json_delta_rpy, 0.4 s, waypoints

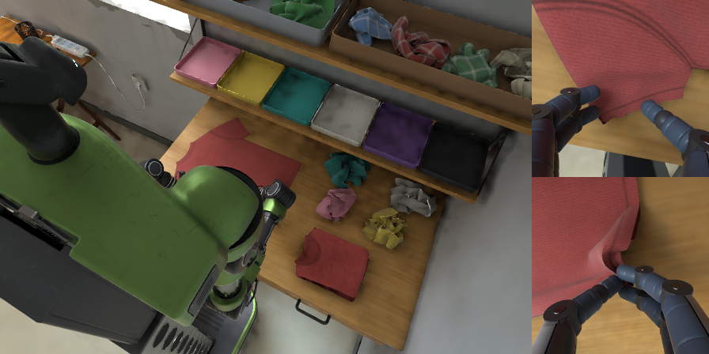R 411 -136 826, 9 0 -100, -9 -100 -1, 0, tips 0 -6 145, 12 5 147, -12 4 146. L 291 170 792, 0 0 -100, 17 -99 0, 42, tips 0 30 146, 12 -28 147, -12 -28 147. Base. Camera -81 -384 2017, 45 22 -86, 46 -89 1

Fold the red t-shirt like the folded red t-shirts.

{"right": {"position": {"x": 0.2, "y": 0.0, "z": -0.2}, "thumb": {"thumb_x": 0.0, "thumb_y": 31.4, "thumb_z": -20.8}, "index": {"index_x": 0.0, "index_y": -23.5, "index_z": -13.9}, "middle": {"middle_x": 0.0, "middle_y": -22.8, "middle_z": -13.5}}, "left": {"position": {"x": -1.7, "y": 0.4, "z": -4.6}, "rotation": {"roll": 0.0, "pitch": -0.1, "yaw": 0.0}, "thumb": {"thumb_x": 0.0, "thumb_y": 0.3, "thumb_z": -0.5}, "index": {"index_x": 0.0, "index_y": -0.4, "index_z": 0.1}, "middle": {"middle_x": 0.0, "middle_y": -0.1, "middle_z": -0.2}}, "base": {"forward": 0.1, "left": -0.1, "turn_left": 0.0}}
